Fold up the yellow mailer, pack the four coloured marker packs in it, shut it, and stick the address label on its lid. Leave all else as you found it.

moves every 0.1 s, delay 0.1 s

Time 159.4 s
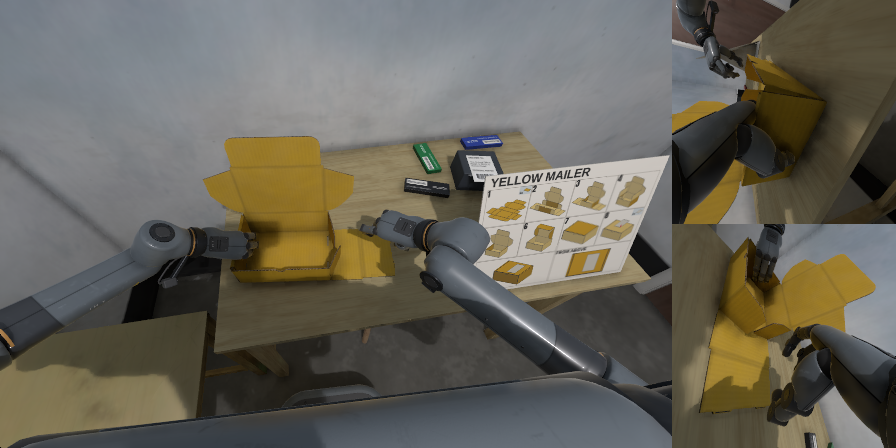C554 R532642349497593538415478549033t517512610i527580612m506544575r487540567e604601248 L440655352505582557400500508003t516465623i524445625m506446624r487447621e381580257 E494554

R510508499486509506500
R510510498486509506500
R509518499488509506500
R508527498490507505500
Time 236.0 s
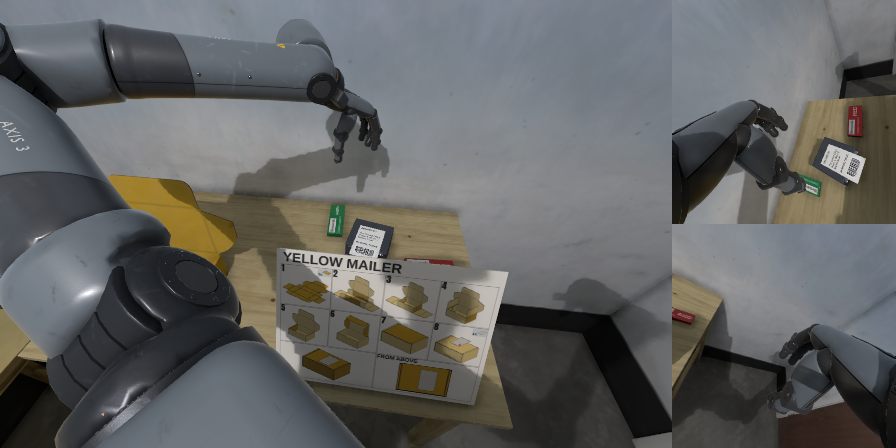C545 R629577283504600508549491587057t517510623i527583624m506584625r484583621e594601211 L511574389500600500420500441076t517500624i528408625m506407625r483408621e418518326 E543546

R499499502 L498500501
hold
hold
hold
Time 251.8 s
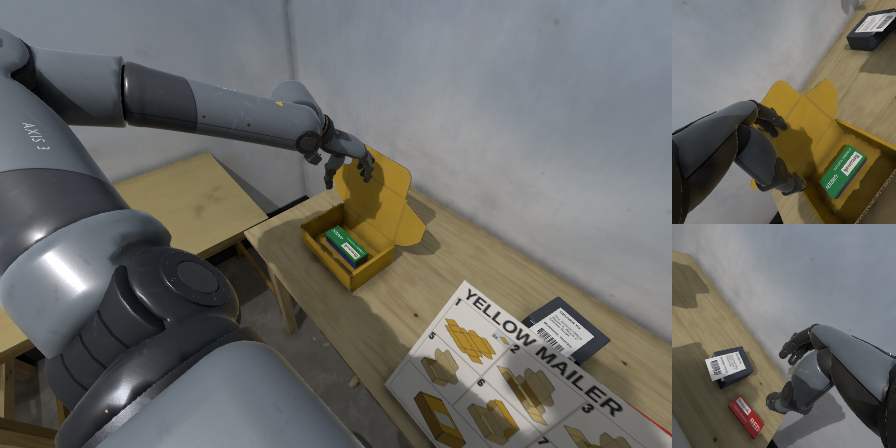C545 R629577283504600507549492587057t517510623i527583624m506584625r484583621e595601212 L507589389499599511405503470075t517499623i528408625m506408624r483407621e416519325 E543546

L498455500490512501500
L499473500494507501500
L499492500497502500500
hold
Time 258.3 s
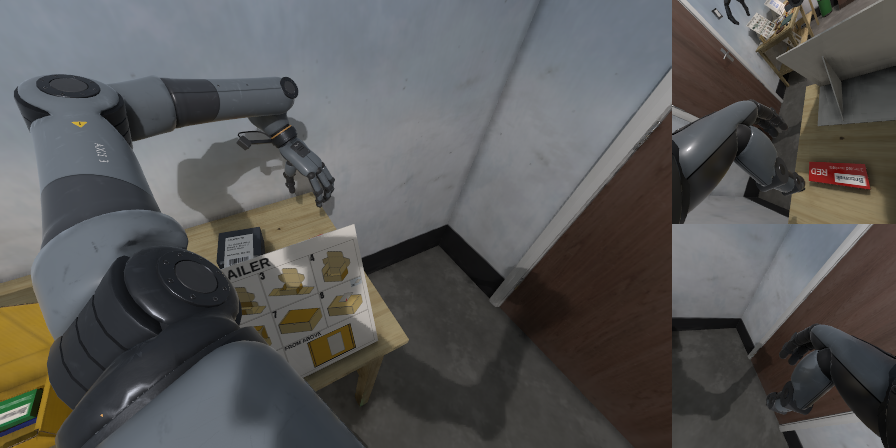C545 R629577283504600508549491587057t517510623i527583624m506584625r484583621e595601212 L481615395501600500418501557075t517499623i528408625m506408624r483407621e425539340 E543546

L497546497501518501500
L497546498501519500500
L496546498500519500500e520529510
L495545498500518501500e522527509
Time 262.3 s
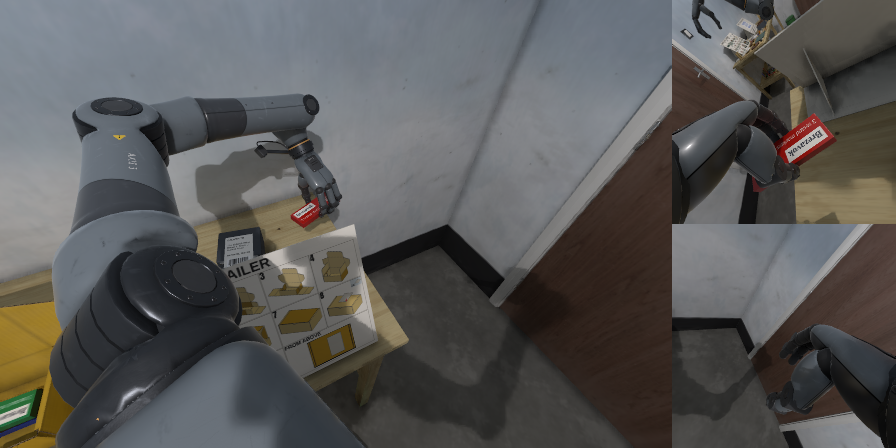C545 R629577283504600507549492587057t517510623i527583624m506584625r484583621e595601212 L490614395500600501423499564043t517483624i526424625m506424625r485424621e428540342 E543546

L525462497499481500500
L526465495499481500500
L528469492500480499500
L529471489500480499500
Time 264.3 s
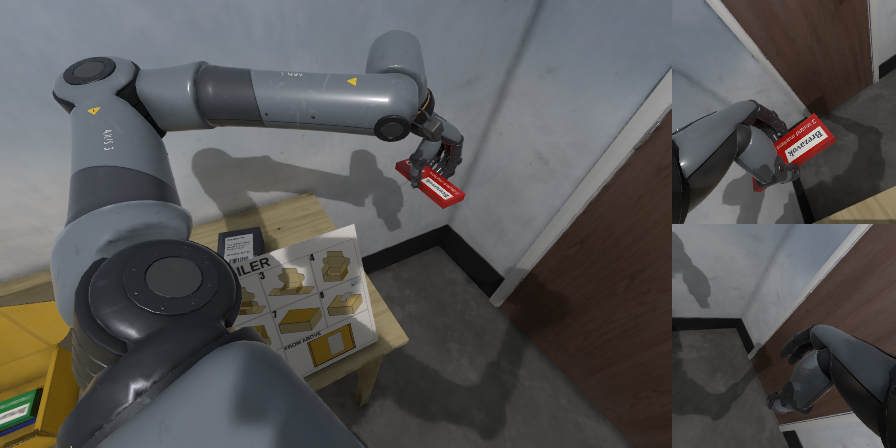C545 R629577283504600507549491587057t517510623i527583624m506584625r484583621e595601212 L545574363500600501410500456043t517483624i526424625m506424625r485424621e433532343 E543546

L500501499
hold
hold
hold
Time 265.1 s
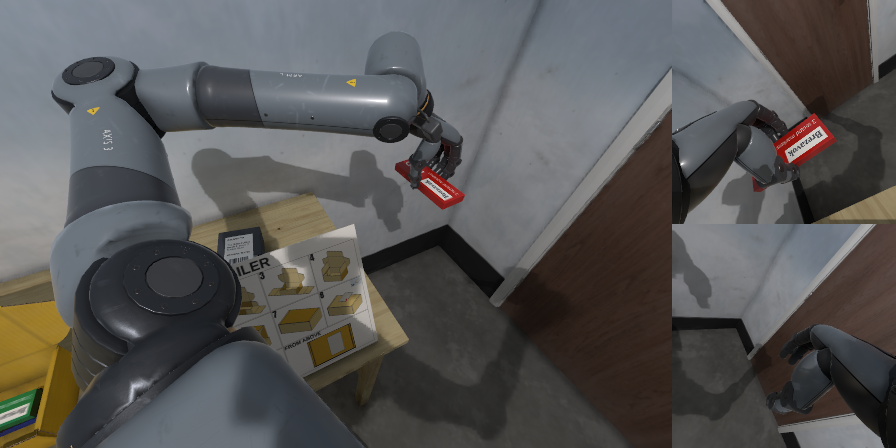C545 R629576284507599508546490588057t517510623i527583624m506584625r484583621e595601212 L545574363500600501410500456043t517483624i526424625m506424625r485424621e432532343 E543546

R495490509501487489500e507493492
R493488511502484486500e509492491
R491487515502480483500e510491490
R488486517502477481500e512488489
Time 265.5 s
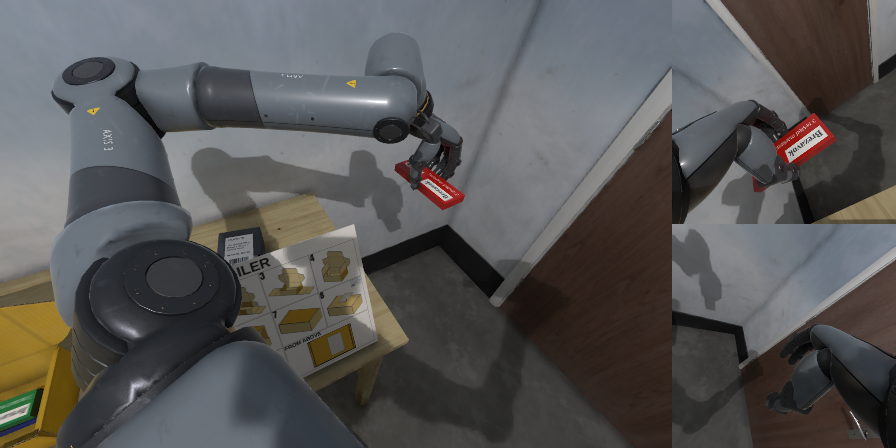C545 R627571289525596513520481596057t517510623i527583624m506584625r484583621e599597208 L545574363500600500410500456043t517483624i526424625m506424625r485424621e432532343 E543546

R484485518502475479500e513486487
R481485520503473477500e513484485
R477485520504471476500e514481483
R474487520504469476500e514479482
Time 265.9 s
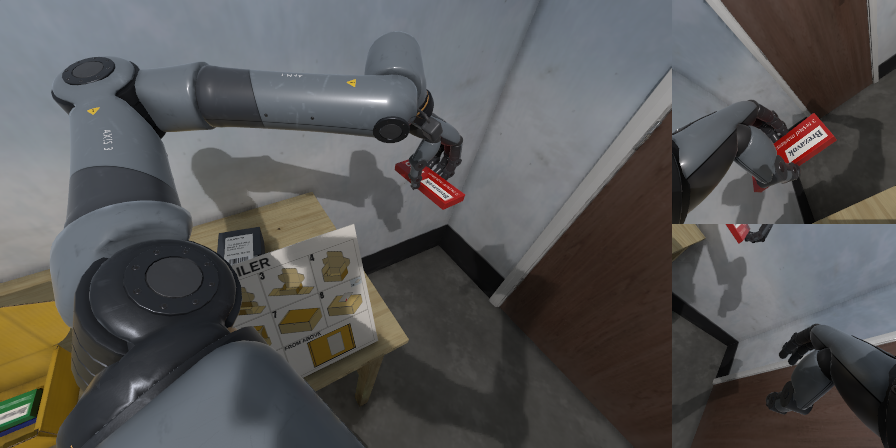C545 R622565298545585528481479596057t517510623i527583624m506584625r484583621e603592204 L545574363500600501410500456043t517483624i526424625m506424625r485424621e432532343 E543546

R471490519505468476500e513477481
R468491518506468476500e512475479
R466493515507469477500e512472477
R466495511509471479500e510470476
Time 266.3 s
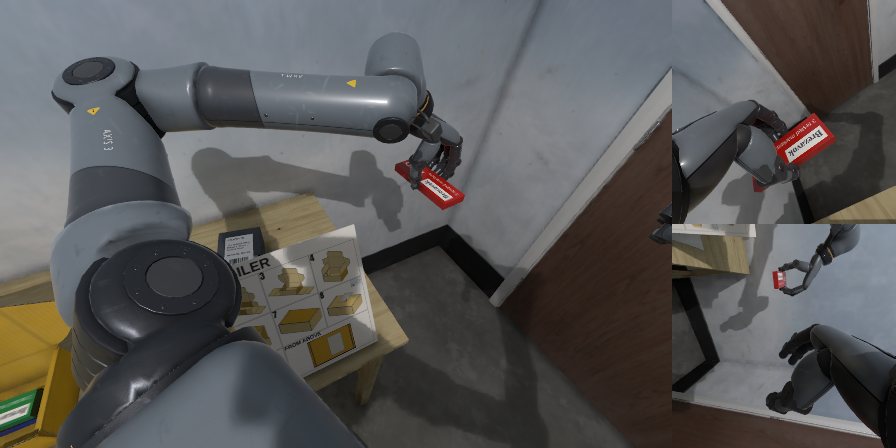C545 R607559308553560560429492570057t517510623i527583624m506584625r484583621e611579193 L545575363500600500410500456043t517483624i526424625m506424625r485424621e432532343 E543546

R468498508510473482500e508469475
R472498505511476484500e505468477
R479499503511481486500e503467477
R489500501512487488500e501464475
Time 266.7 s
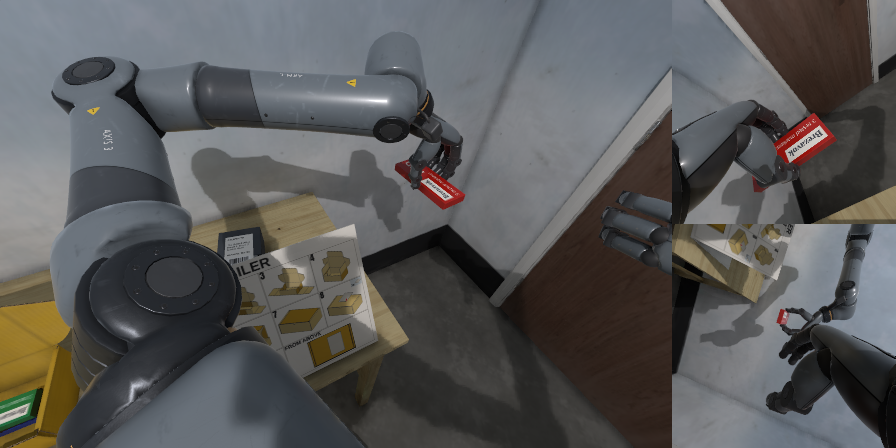C545 R594557312540538584409504541057t517510623i527583624m506584625r484583621e613564183 L545574363500600501410500456043t517483624i526424625m506424625r485424621e432532343 E543546

R501500499512494490500e498463475
R512497498512501494500e495467477
R519490499511507502500e495472483
R524481501511513512500e495481488
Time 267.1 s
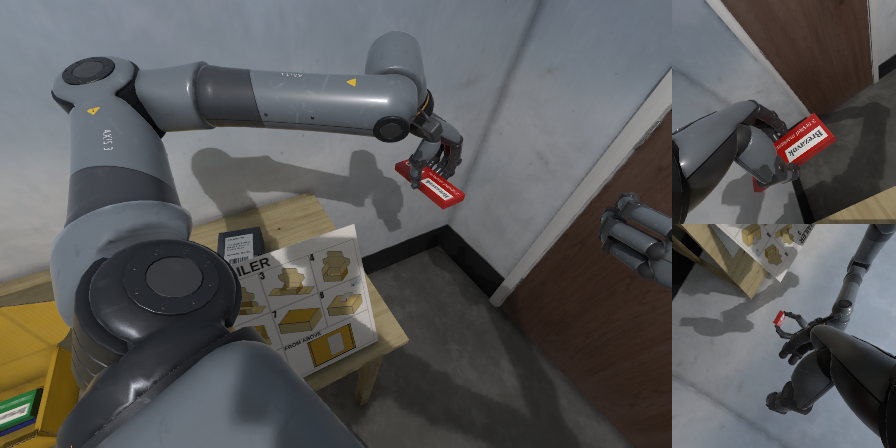C545 R598554312542520589409504542057t517510623i527583624m506584625r484583621e612549174 L545574363500600501410500456043t517483624i526424625m506424625r485424621e432532343 E543546

R529473503511517522500e497489493
R533470504510519530500e499493496
R539473502509520534500e499496500
R542480499508522534500e500499501
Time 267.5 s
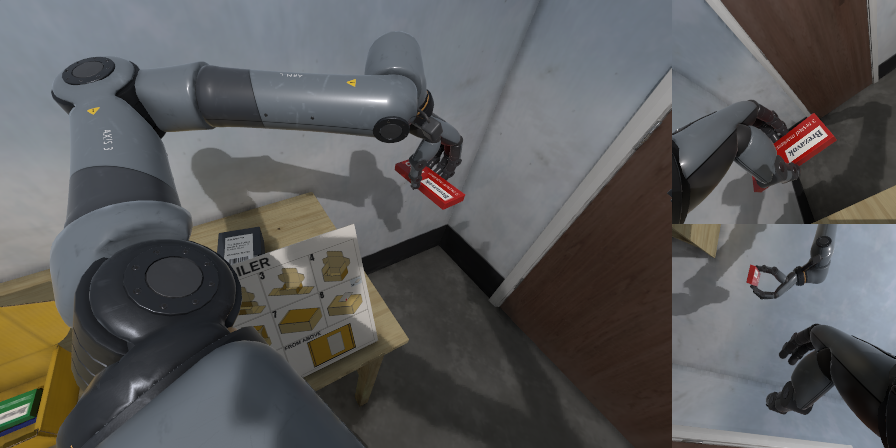C545 R611544312555526580427469560057t517510623i527583624m506584625r484583621e611546172 L545574363500600501410500456043t517483624i526424625m506424625r485424621e432532343 E543546

R543489496507522533500e500500501
R542499493504522532500e500499501
R540507491501522531500e501499500
R535515489499521530500e501499500
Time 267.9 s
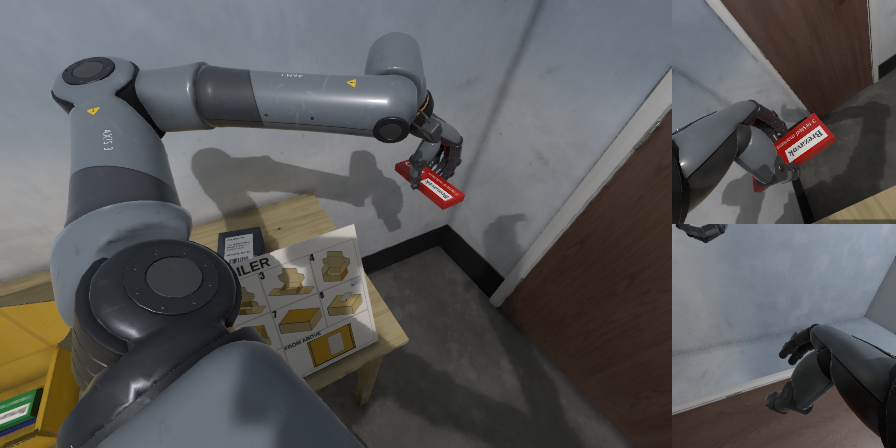C545 R630543309560549563473438574057t517510623i527583624m506584625r484583621e611545172 L545574363500600501410500456043t517483624i526424625m506424625r485424621e432532343 E543546

R529521487497520528500e500497502
R523525485495519527500e500497502
R517527483494517525500e500499500
R512528483493516523500
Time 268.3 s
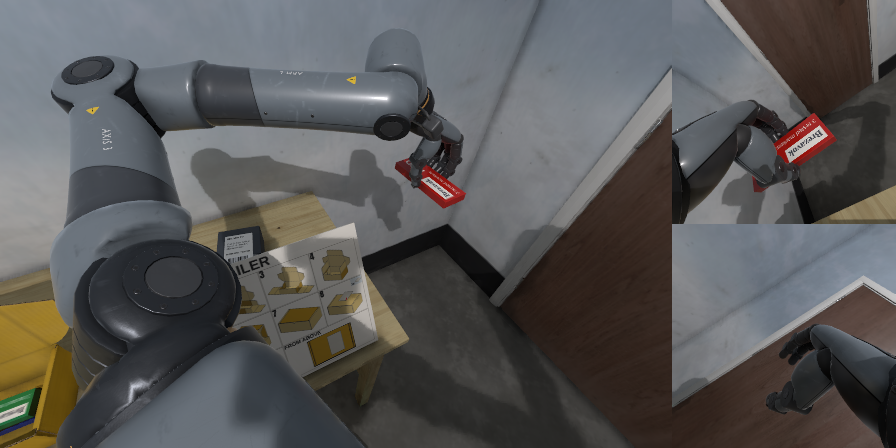C545 R642553302549576543521442578057t517510623i527583624m506584625r484583621e611542172 L545573363500600501410500456043t517483624i526424625m506424625r485424621e432532343 E543546

R507529483492514521500
R503527484492512519500
R500524484492511517500
R497522485492509515500 Lt503461487i499522495r500505499
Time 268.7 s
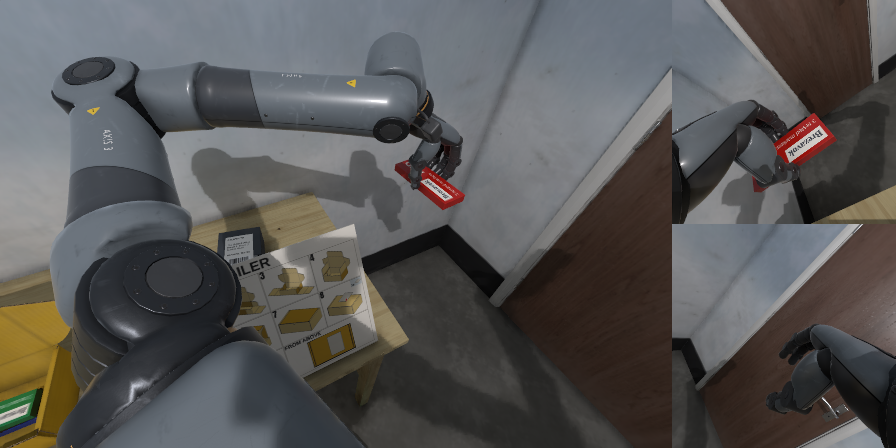C545 R644567293530592525552462576057t517510623i527583624m506584625r484583621e611542172 L545574363500600500410500456043t517483624i526424625m506424625r485424621e432532343 E543546

R495519486493508512500
R495516488494506510500
R495513490495505509500
R496509493496503506500
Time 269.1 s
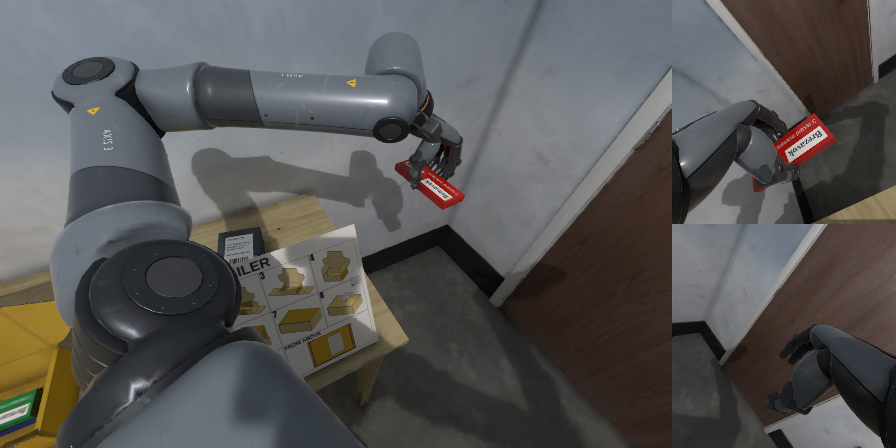C545 R641576287513598513567482572057t517510623i527583624m506584625r484583621e611541172 L545574363500600501410500456043t517483624i526424625m506424625r485424621e432532343 E543546

R497505496497502504500
R499503497
hold
hold
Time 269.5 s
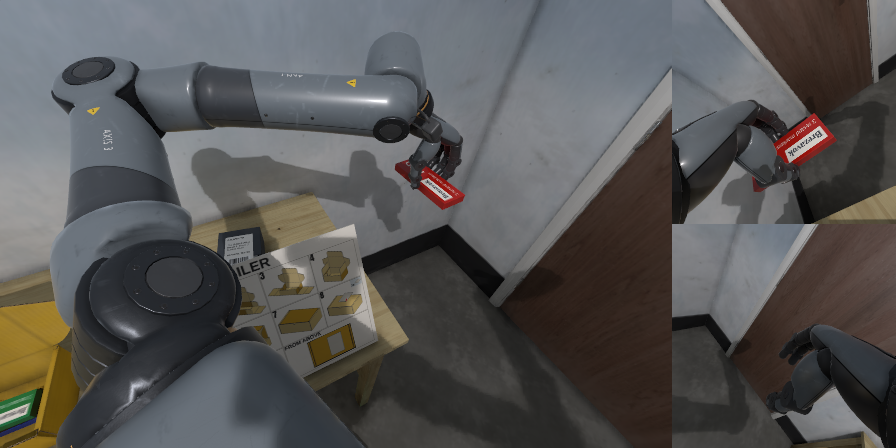C545 R640578285510599510569486571057t517510623i527583624m506584625r484583621e611541172 L545574363500600501410500456043t517483624i526424625m506424625r485424621e432532343 E543546

hold
B499500499
B494500497
B487500493
R498498498500500500500 B478500489
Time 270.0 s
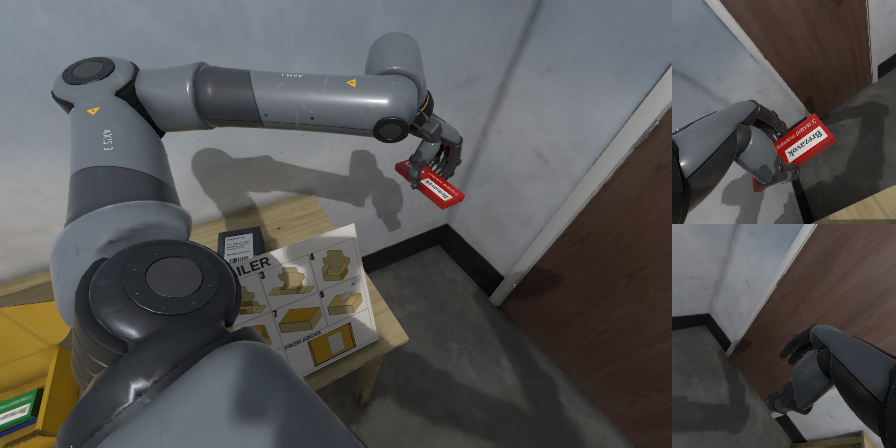C545 R640578285510599510569486572057t517510623i527583624m506584625r484583621e610541171 L544575363500600500410500456043t517483624i526424625m506424625r485424621e432532342 E543546

B470500485
B463501481
B456501478
L500499498 B450501475
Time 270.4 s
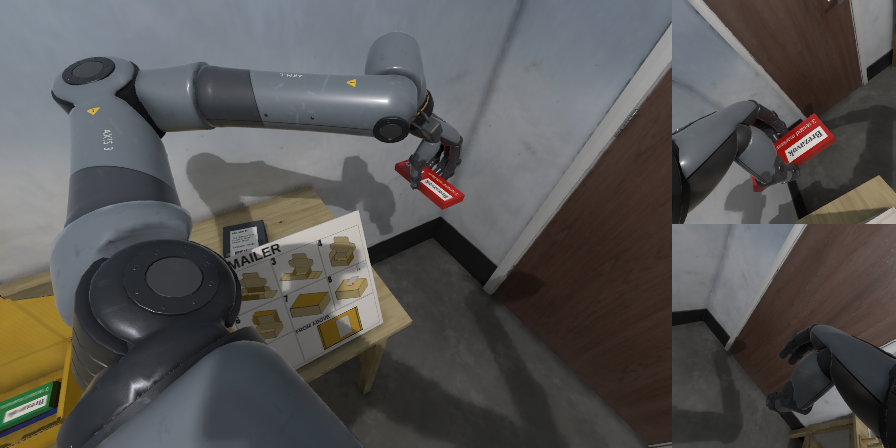C545 R640578285510599510569486572057t517510623i527583624m506584625r484583621e610541172 L545574363500600500410500456043t517483624i526424625m506424625r485424621e432532343 E543546

B445501475
R499499498 B440502471
L499499499 B436502469
B432502467
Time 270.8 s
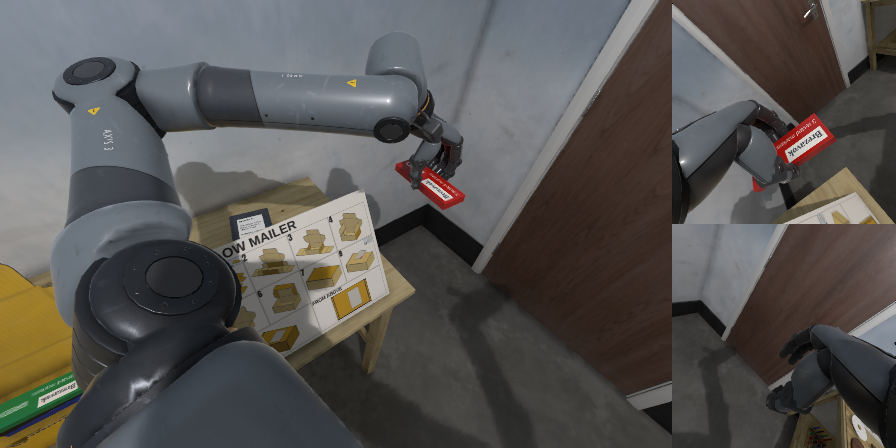C545 R640578285510599510569486572057t517510623i527583624m506584625r484583621e610541172 L545574363500600500410500456043t517483624i526424625m506424625r485424621e432532343 E543546

B430502467
B429502466
B429502466
B429502466
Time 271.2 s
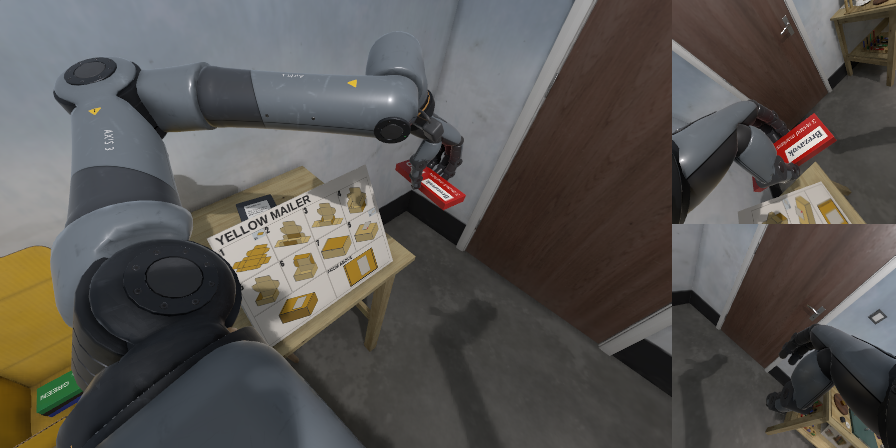C545 R640578285510599510568486572057t517510623i527583624m506584625r484583621e611541172 L545574363500600501410500456043t517483624i526424625m506424625r485424621e433532344 E543546

B430503466
B433502467
B437502470
B441502473
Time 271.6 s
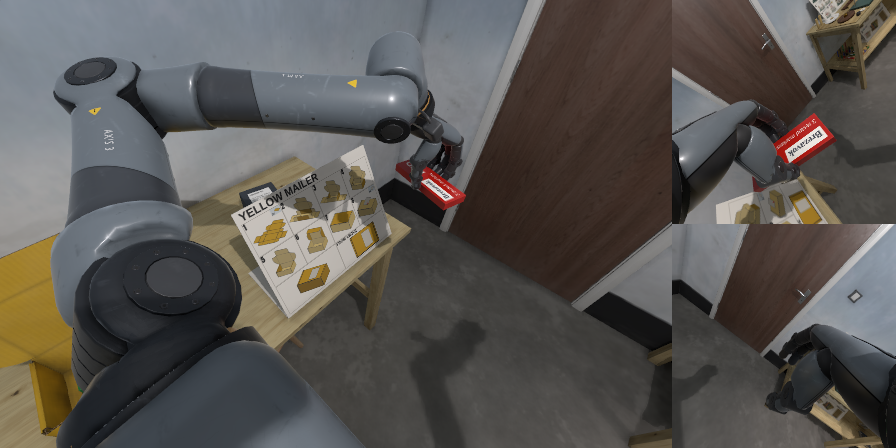C545 R640578285510599510568486572057t517510623i527583624m506584625r484583621e611541173 L545574363500600501410500456043t517483624i526424625m506424625r485424621e433532344 E543546

B445502474
B451501478
R500500501 B458501481
B464501483
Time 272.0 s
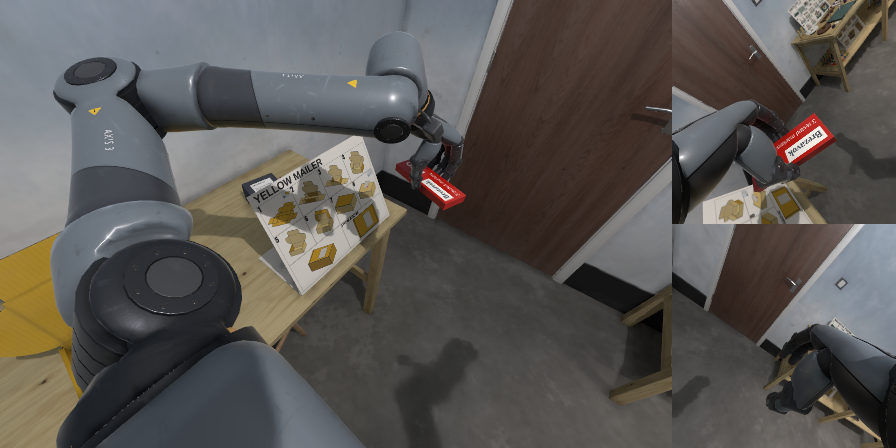C545 R640578285510599510568486571057t517510623i527583624m506584625r484583621e613541175 L545574363500600501410501456043t517483624i526424625m506424625r485424621e434532345 E543546

R501501503 L500501502 B471501486
L500501502 B480501492
B488500496
hold
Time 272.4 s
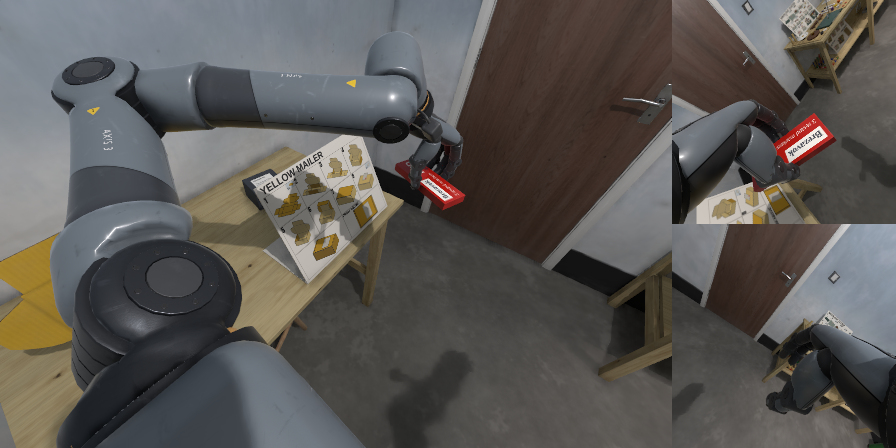C545 R640577286510599510568486571057t517510623i527583624m506584625r484583621e611541173 L545574363500600501410501456043t517483624i526424625m506424625r485424621e433532344 E543546

B500500503
B502500509
B502500517
B502500524
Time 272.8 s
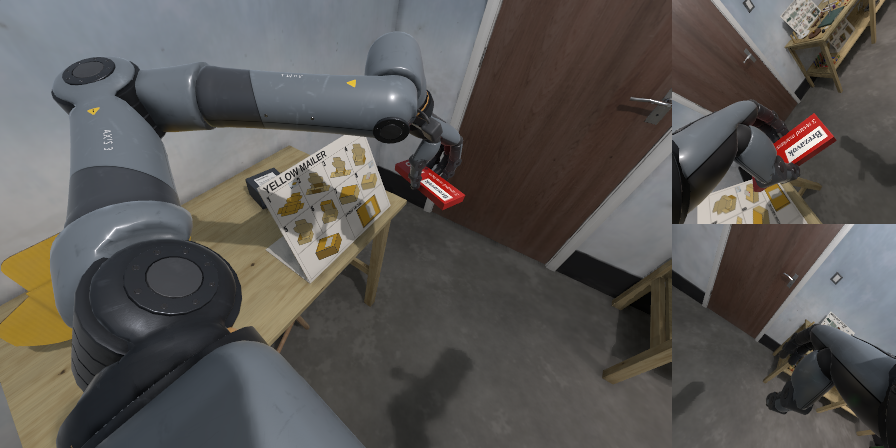C545 R640578285509599510569486572057t517510623i527583624m506584625r484583621e610541172 L545574363500600501410500456043t517483624i526424625m506424625r485424621e432532343 E543546

R498499500 L498499500 B502500531
B502500537
R499500502 L499500501 B503501543
B503501549
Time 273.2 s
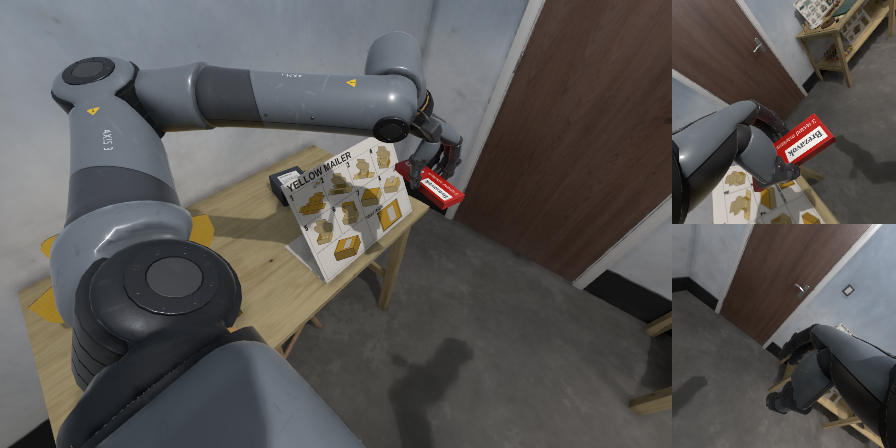C545 R640578286510599510568486572057t517510623i527583624m506584625r484583621e611541173 L544574363500600501410500456043t517483624i526424625m506424625r485424621e432532343 E543546

B504501555
L499500500 B504501560
B504501564
B504501568
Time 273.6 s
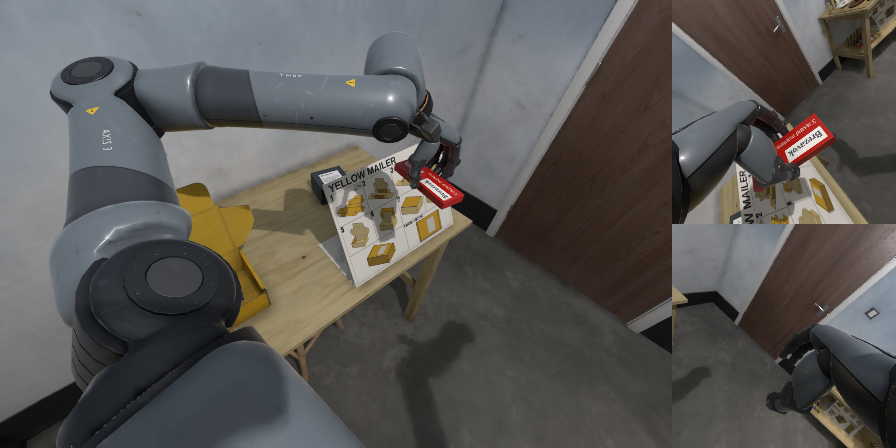C545 R640578286510599510569486572057t517510623i527583624m506584625r484583621e611541173 L544574363500600501410500456043t517483624i526424625m506424625r485424621e432532343 E543546

B505501572
L499499500 B505501576
R499500501 B505501579
L499500500 B506501581
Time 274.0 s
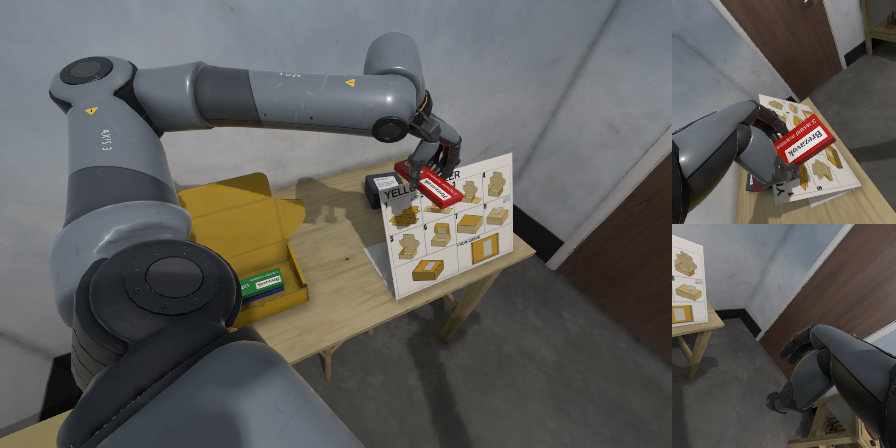C545 R640578286510599510568486572057t517510623i527583624m506584625r484583621e611541173 L544574363500600501410500456043t517483624i526424625m506424625r485424621e432532343 E543546

L499500500500499500500t504461487i499521495r499505499 B506501582
B505501583
Li499521495r499505499 B505501584
L499499499i499521495r499505499 B506501585
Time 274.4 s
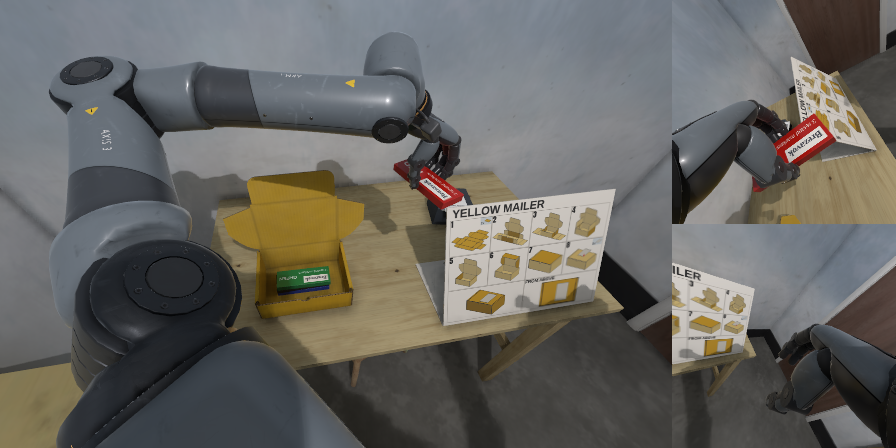C545 R640578286510599510569486572057t517510623i527583624m506584625r484583621e611542173 L544575363500600500411500455043t517483624i526424625m506424625r485424621e432532343 E543546

Li499521495r499505499 B506501585
Li499521495r499505499 B505501583
R500500500 Li499521495r499505499 B505501581
Li499521495r499505499 B505501579
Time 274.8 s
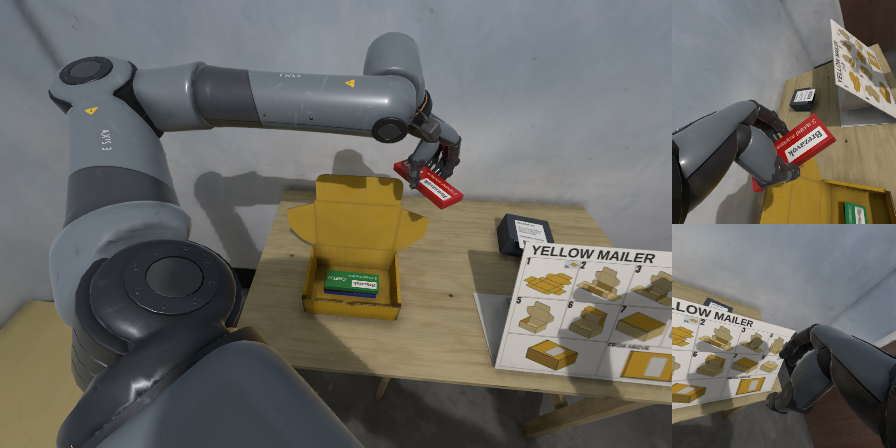C545 R640578286510599510569486572057t517510623i527583624m506584625r484583621e611542173 L544575363500600500411500455043t517483624i526424625m506424625r485424621e432532343 E543546

Li499521495r499505499 B505501577
Li499521495r499505499 B504501574
Li499521495r499504499 B504501570
L500499499i499521495r499504499 B504501566
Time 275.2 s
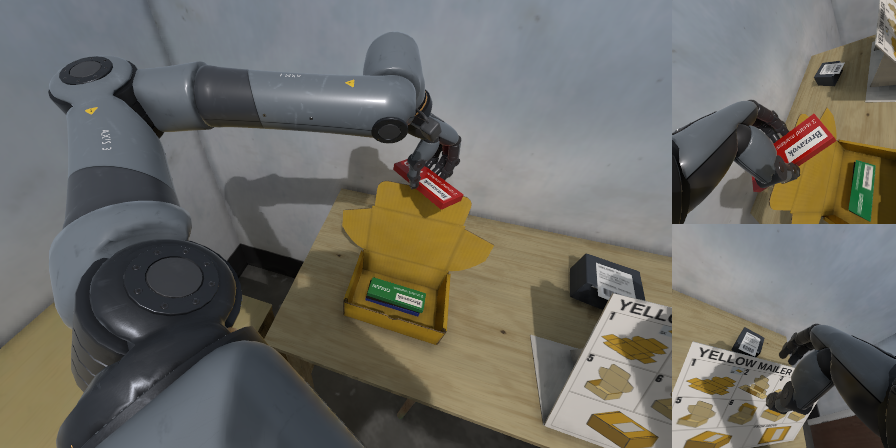C545 R640578286510599510569486572057t517510623i527583624m506584625r484583621e611542173 L544574363500600500411500455043t517483624i526424625m506424625r485424621e432532343 E543546

Li499521495r499504500 B504501561
R500500499 Li499521495r499504500 B503501556
Li499521495r499504500 B503501551
Li499521495r499505499 B503501545
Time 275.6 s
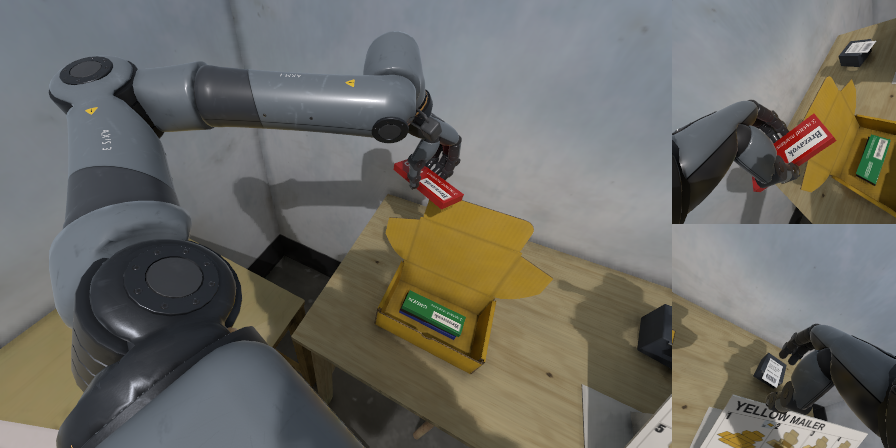C545 R640578286510599510569486572057t517510623i527583624m506584625r484583621e611542173 L544574363500600500411500455043t517483624i526424625m506424625r485423621e432532343 E543546

R500499499 L501500499i499521495r499505499 B502501539
Li499521495r499505499 B501501533
R501500498 Li499521495r499505499 B501501527
Li499521495r499505499 B501501521
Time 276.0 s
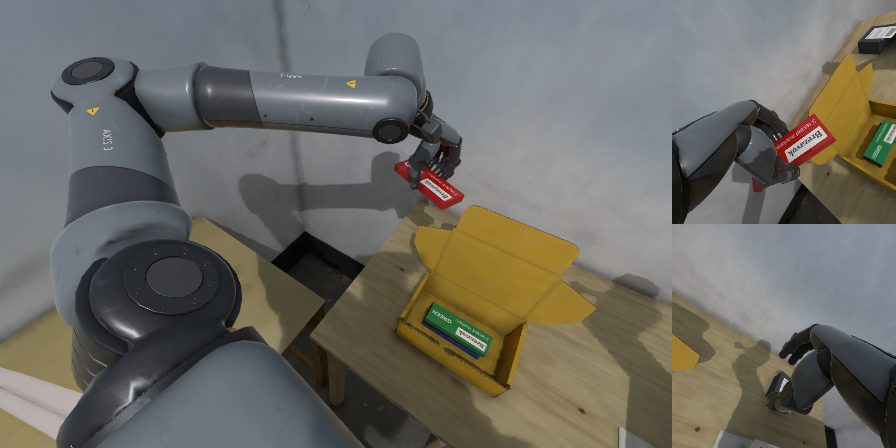C545 R640578286510599510569486572057t517510623i527583624m506584625r484583621e611541173 L544574363500600500411500455043t517483624i526424625m506424625r485424621e432532343 E543546

L500499499500501501500i499521495r499505499 B501501513
R500500499 L501499499i499521495r499504499 B500501506
L502500500500500500500i499521495r499504499
L501500499i499521495r499504500
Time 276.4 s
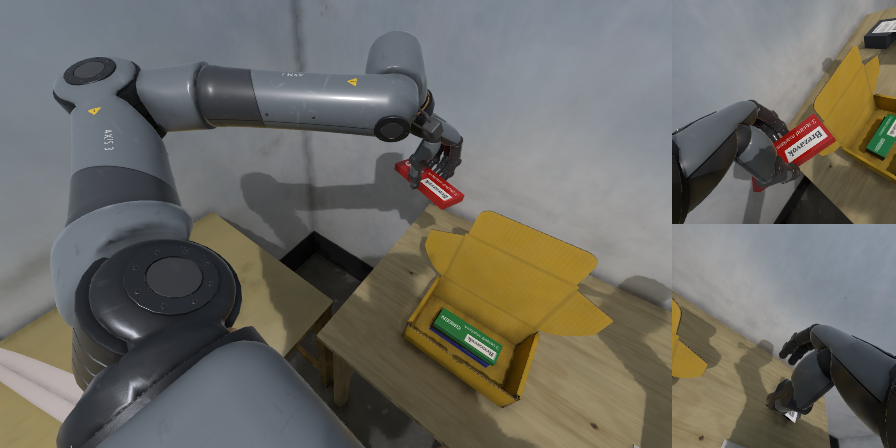C545 R640578285510599510569486572057t517510623i527583624m506584625r484583621e611541172 L545574363500600500410500455043t517483624i526424625m506424625r485424621e433532343 E543546

R500499499 Li499521495r499504500
Li499521495r499504500
Li499521495r499505499
Li499521495r499505499
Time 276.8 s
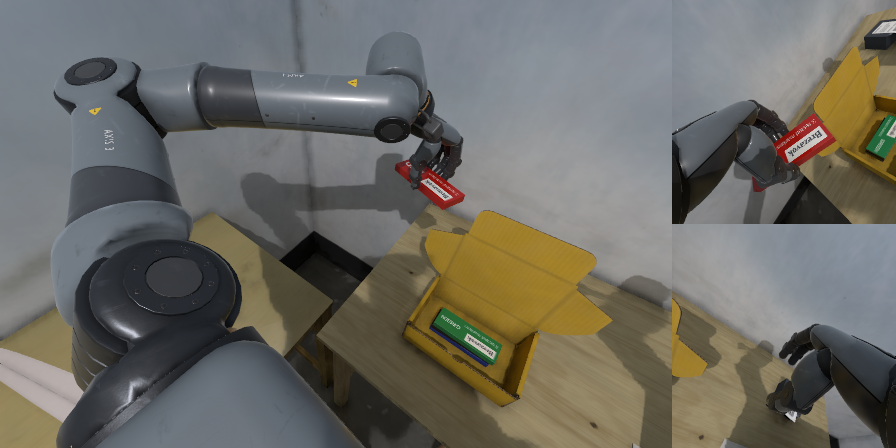C545 R640578285510599510569486572057t517510623i527583624m506584625r484583621e611541172 L545574363500600500411500455043t517483624i526424625m506424625r485424621e433532343 E543546

Li499521495r499505499
Li499521495r499505499
Li499521495r499505499
Li499521495r499505499 B500500500
Li499521495r499504500 E489501
Li499521495r499504500 E463503
Li499521495r499505499 E429505
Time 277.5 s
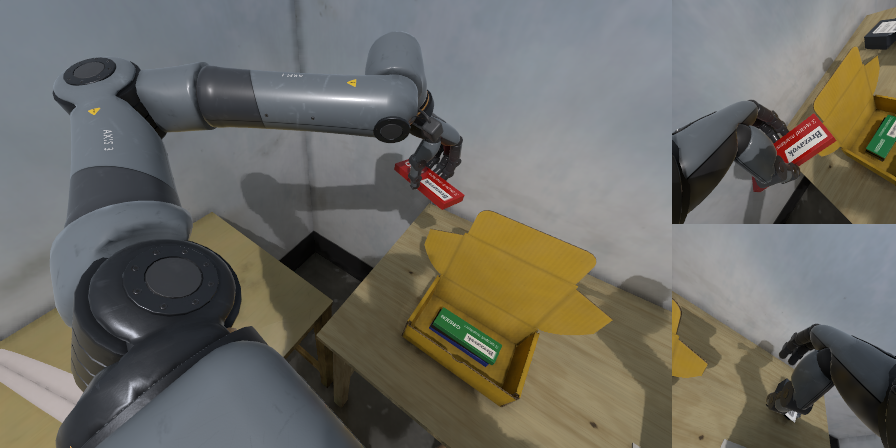C545 R639578289509599510567486573057t517510623i527583624m506584625r484583621e612541175 L542574364500600500412500453043t517483624i526424625m506424625r485423621e430532342 E542546

Li499521495r499505499 E398507
Li499521495r499505499 E379508
Li499521495r499505499 E377508
Li499521495r499505499 E393507
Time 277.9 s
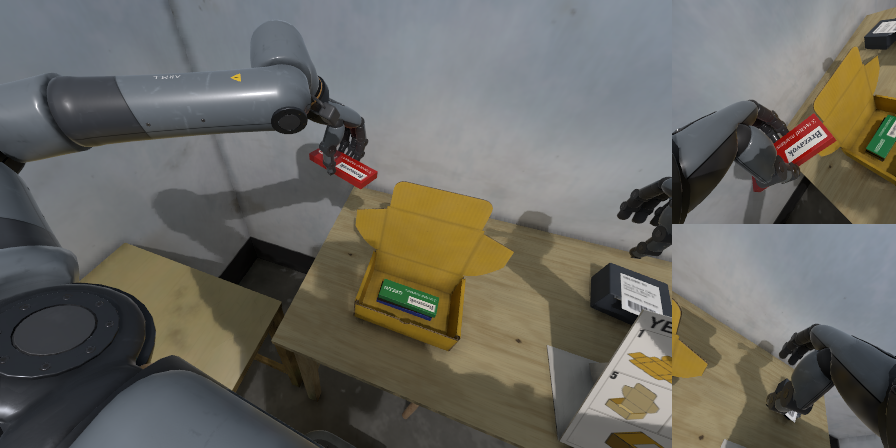C547 R605577342504599513531486594057t517510623i527583624m506584625r484583621e627541227 L485574371499600500439500421043t517483624i526424625m506424625r485424621e393532304 E517548

Li499521495r499505499 E425505
Li499521495r499504500
Li499521495r499504500
Li499521495r499505499
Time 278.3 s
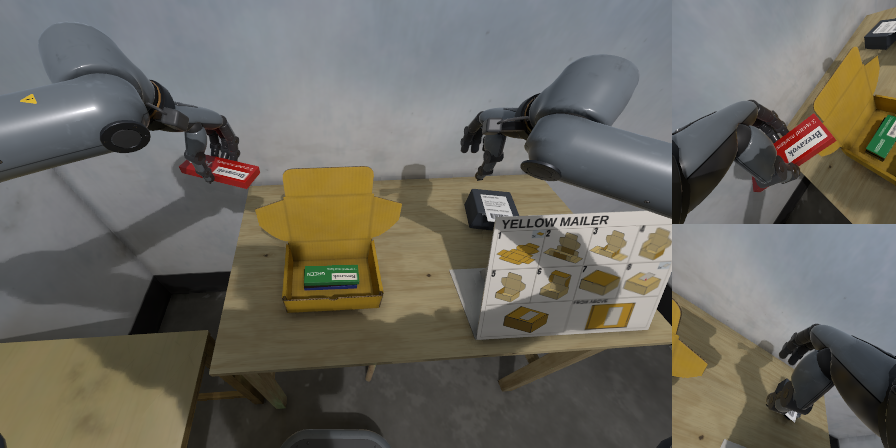C548 R566577370500599514500486599057t517510623i527583624m506584625r484583621e624540268 L444574360499600500467500406043t517483624i526424625m506424625r485423621e377532268 E499549

Li499521495r499505499
Li499521495r499505499
Li499521495r499505499
Li499521495r499505499
R497503503499500501500t500495500i500505500m500505500r500505500 L508507498500498500500i499521495r499505499
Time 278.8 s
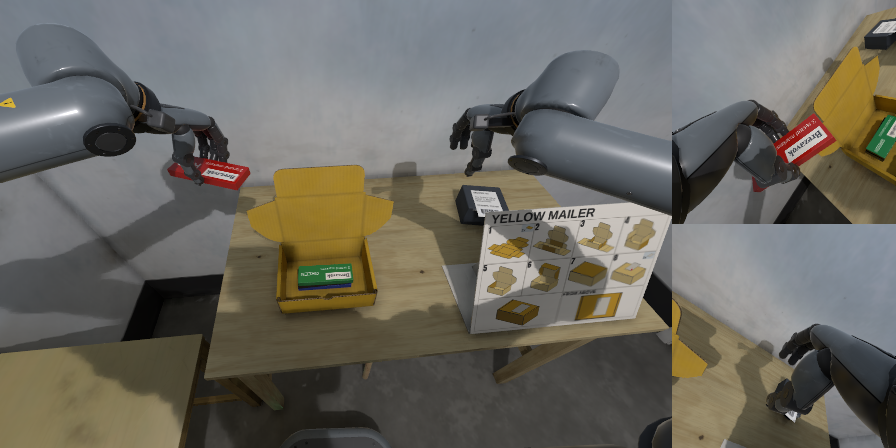C548 R565577371500599514499486599057t517510623i527583624m506584625r484583621e623540270 L443574359499600500468500405043t517483624i526424625m506424625r485424621e376532266 E498549

R490508508499499503500t500492500i501508500m500508500r499508500 L523521494501494500500i499521495r499504499
R486512512498499504500 L534532491502492500500i499521495r499504500
R485513514498499504500 L538536490503491500500i499521495r499504500
R485513514498499504500m500501500 L538537491502491500500t505461487i499521495r499504500
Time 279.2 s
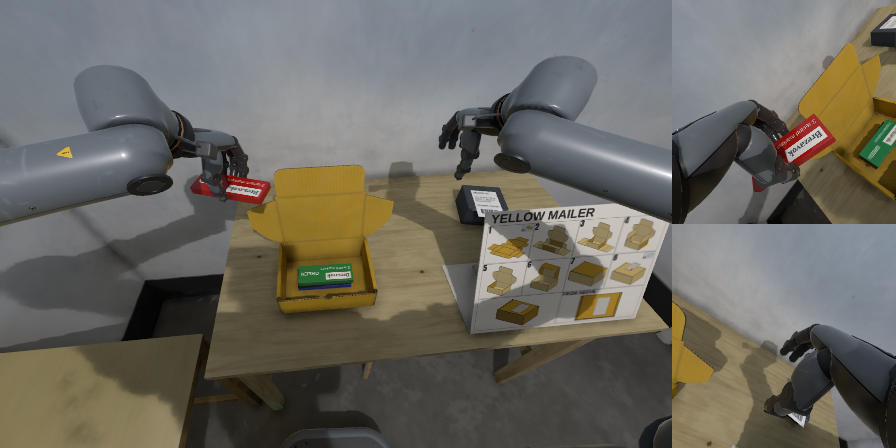C548 R560581375495599511498489599072t517503623i528591624m506591625r483591621e621546276 L455586356499600502478502402043t517483624i526424625m506424625r485423621e378539274 E498549

R486513512498499505500 L538536492502491500500i499521495r499505499
R486514511498499505500 L538535491502491500500i499521495r499505499
R486514511498499505500 L537534490502491500500t504461487i499521495r499505499
R485513512498499505500 L536534490503491500500i499521495r499504499e526532529
